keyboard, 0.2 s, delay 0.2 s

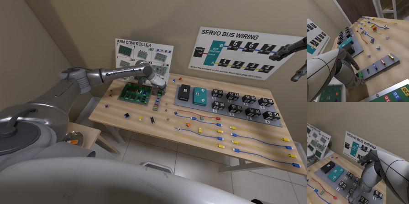R 485 262 348, -30 95 2, 8 0 100, 104, tips 9 -10 133, 25 112 135, 6 113 135, -11 113 131. L 42 619 513, 3 100 0, -98 3 20, 15, tips 15 -29 134, 16 -73 135, 7 -47 80, -11 -43 71. Base. Head 14 54. Camera 651, 0 82 58, 100 0 0

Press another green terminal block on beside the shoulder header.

L> x10 thumb 0 -1 0 index 0 3 0
